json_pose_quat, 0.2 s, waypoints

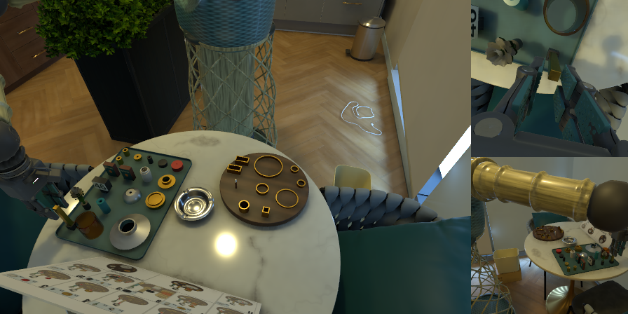R 682 -618 848, 0 0 -100, 88 -47 0, 24. Camera 1169 -229 1431, -68 13 -72, 22 98 -3
{"arm": {"position": [0.682, -0.618, 0.848], "rotation": [0.000, -0.859, -0.513, 0.002], "gripper": 0.024}}

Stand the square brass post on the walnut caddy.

{"arm": {"position": [0.681, -0.618, 0.839], "rotation": [-0.001, -0.858, -0.513, 0.001]}}
